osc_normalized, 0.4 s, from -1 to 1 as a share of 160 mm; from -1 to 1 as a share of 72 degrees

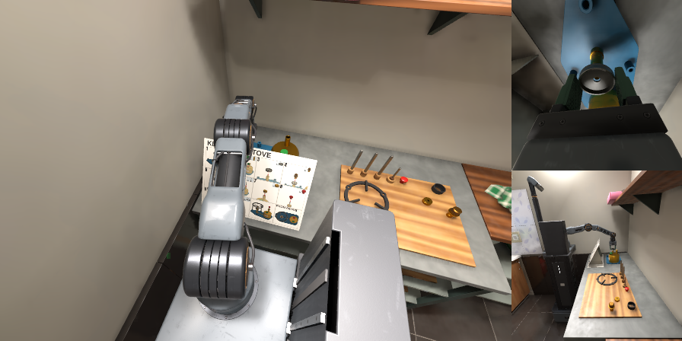R 196 -611 122, 0 0 -100, -4 -100 0, 54. Base. Head -75 52. Camera -41 94 835, 16 -59 -79, -97 -26 0

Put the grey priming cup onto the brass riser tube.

[0.000, -0.003, -0.017, 0.000, 0.000, 0.000, -0.11, 0.000, 0.000, 0.000, 0.000, 0.000]
